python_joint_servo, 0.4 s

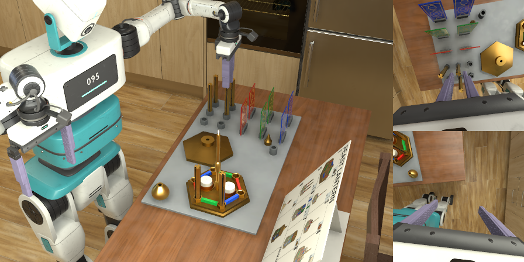R joints 119 71 -75 128 126 -115 66, 274 -291 1167, 0 0 -100, 0 -100 0, 128. L joints 97 99 -81 118 -83 104 34, 302 470 1045, 0 0 -100, 24 -97 0, 28. Torso joints 403. Base. Camera 1096 -835 1997, -46 65 -61, 82 57 -1
right.servo_j([2.070, 1.241, -1.317, 2.233, 2.192, -2.009, 1.156])
right.gripper.move(0.128)
left.servo_j([1.687, 1.722, -1.411, 2.055, -1.454, 1.823, 0.585])
left.gripper.move(0.028)
torso.move(0.403)
base.move(0.000, 0.000, 0.000)

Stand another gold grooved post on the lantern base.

left.servo_j([1.673, 1.729, -1.425, 2.063, -1.466, 1.796, 0.582])
